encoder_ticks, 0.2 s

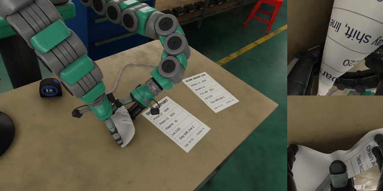R joints 20 21 -19 12 42 19 -160, 786 -48 17, 14 35 -92, -90 43 3, 126, tips 0 -73 146, 12 72 147, -12 72 146. L joints -2 33 3 -3 49 36 79, 788 -28 21, -24 -72 -65, -20 -62 76, 33, tips 0 54 145, 12 4 142, -12 3 142. Camera 1099 -372 602, -39 60 -70, 74 66 14
2278,2284,1834,2186,2526,2263,231,126,0,-73,146,12,72,147,-12,72,146,2020,2424,2078,2011,2604,2459,2947,33,0,54,145,12,4,142,-12,3,142

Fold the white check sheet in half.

2279,2288,1836,2183,2519,2266,235,125,0,-71,146,12,71,147,-12,72,146,2025,2412,2078,2030,2591,2452,2912,33,0,54,145,12,5,141,-12,3,141
